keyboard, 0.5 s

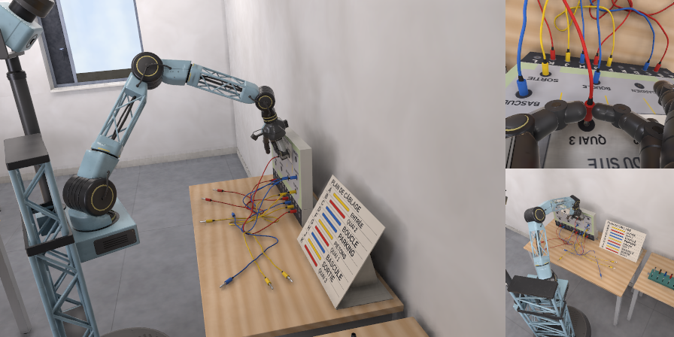R 81 617 1680, 21 96 17, -30 -10 95, 6, tips 0 -16 159, 30 95 176, 0 13 161, -30 95 176. Base. Camera 888, -3 37 93, 100 7 0

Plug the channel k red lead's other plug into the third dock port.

> a4 f1 s3 z4 thumb 0 -14 7 middle 0 18 10
